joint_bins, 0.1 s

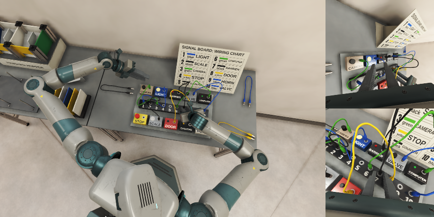R joints 66 28 -76 124 -133 78 -134, 565 24 79, 41 41 -81, 70 -71 0, 24. L joints 88 78 -87 116 -70 49 -119, 578 312 202, 37 -62 -69, 34 -60 72, 28. Torso joints 713. Base. Camera 150 -53 1157, 30 17 -94, 50 -87 0

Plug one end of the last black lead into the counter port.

132 132 132 135 135 132 131 50 125 134 129 121 143 133 134 55 128 128 128 128
